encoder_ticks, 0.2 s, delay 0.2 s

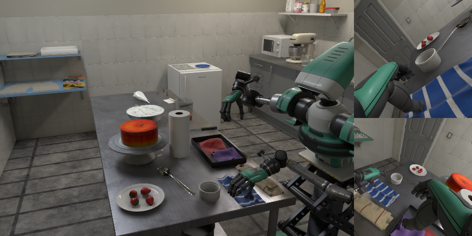R joints 64 75 -18 130 94 -79 44, 428 -195 1089, -1 35 -94, 97 22 8, 66, tips 15 6 124, 21 88 125, 4 87 125, -12 88 122, -28 89 109. L joints 59 42 -64 123 4 -78 70, 559 85 873, 43 -1 -91, -91 1 -43, 68, tips 15 -6 124, 21 -89 125, 4 -89 125, -12 -90 122, -28 -92 108. Torso joints 189. Base. Camera 1156 1021 1594, -32 -89 -34, -94 34 -1
2779,2905,1841,3524,3120,1145,2553,66,15,6,124,21,88,125,4,87,125,-12,88,122,-28,89,109,2720,2531,1320,3442,2094,1164,2847,68,15,-6,124,21,-89,125,4,-89,125,-12,-90,122,-28,-92,108,189,0,0,2048

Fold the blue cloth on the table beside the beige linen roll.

2781,2904,1841,3524,3119,1144,2553,66,15,5,124,21,88,125,4,87,125,-12,88,122,-27,89,109,2708,2573,1335,3455,2106,1192,2845,71,14,-3,124,21,-89,125,4,-89,125,-12,-90,122,-27,-92,108,189,0,0,2048
